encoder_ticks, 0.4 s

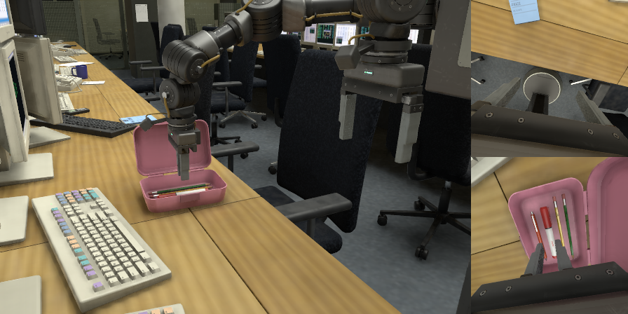R joints 89 36 -123 55 -60 18 -62, 612 -462 75, 1 0 -100, -7 -100 0, 23. L joints 129 -6 -128 106 -40 26 -159, 451 4 275, 0 0 -100, 0 -100 0, 110. Torso joints 735. Camera 883 427 461, -40 -85 -35, -90 43 0
3059,2460,645,2676,1363,2248,1344,23,3512,1976,592,3259,1595,2349,244,110,735

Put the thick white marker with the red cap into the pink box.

3212,2542,680,2924,1244,2201,1452,61,3511,1976,592,3259,1595,2348,244,110,735
